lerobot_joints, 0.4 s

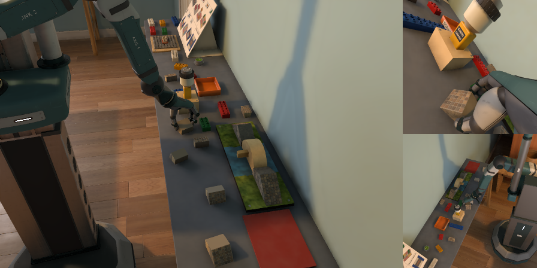R joints -104 64 100 -21 -6, -87 551 823, 6 2 -100, -32 95 0, 45, tips 15 16 124, 21 75 125, 4 76 125. Torso joints 761. Base. Camera 890 337 1565, -75 22 -62, 27 96 1
{"j1.pos": -103.7, "j2.pos": 63.7, "j3.pos": 99.9, "j4.pos": -20.8, "j5.pos": -5.9, "grip.pos": 46, "thumb_x.pos": 15.2, "thumb_y.pos": 16.0, "thumb_z.pos": 124.1, "index_x.pos": 20.7, "index_y.pos": 75.4, "index_z.pos": 125.0, "middle_x.pos": 4.1, "middle_y.pos": 75.8, "middle_z.pos": 125.1, "t1.pos": 761.1, "forward.pos": 0.0, "left.pos": 0.0, "turn_left.pos": 0.0}

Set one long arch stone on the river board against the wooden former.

{"j1.pos": -103.8, "j2.pos": 59.8, "j3.pos": 101.9, "j4.pos": -18.8, "j5.pos": -5.9, "grip.pos": 31, "thumb_x.pos": 16.4, "thumb_y.pos": 35.0, "thumb_z.pos": 120.7, "index_x.pos": 20.3, "index_y.pos": 61.8, "index_z.pos": 122.3, "middle_x.pos": 4.2, "middle_y.pos": 68.3, "middle_z.pos": 123.3, "t1.pos": 761.2, "forward.pos": 0.1, "left.pos": 0.0, "turn_left.pos": 0.0}
